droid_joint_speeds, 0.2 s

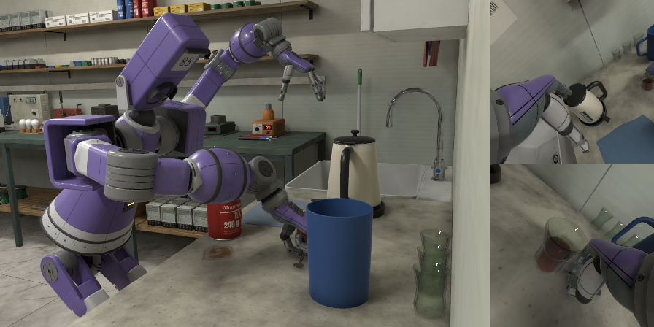R joints 122 37 -100 102 -127 64 -110, 594 -82 -4, 0 1 -100, 99 12 0, 0, tips 18 36 106, 19 53 107, 6 44 68, -10 41 60. L joints 21 128 42 101 113 -74 36, 476 267 341, 0 0 -100, -100 0 0, 96, tips 15 12 123, 21 -106 124, 4 -106 125, -13 -107 122. Torso joints 358. Camera 888 -1010 415, -42 89 -20, 91 42 -4

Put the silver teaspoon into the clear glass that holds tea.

[-0.02, 0.20, 0.12, 0.05, 0.18, -0.24, -0.07, 1.00, 0.000, 0.000, 0.000, 0.000, 0.000, 0.000, 0.000, 0.001, -0.014, 0.000, 0.005, -0.009, 0.00, 0.00, 0.00, 0.00, 0.00, 0.00, 0.00, 0.00, 0.000, 0.000, 0.000, 0.000, 0.000, 0.000, 0.000, 0.000, 0.000, 0.000, 0.000, 0.000, 0.000]
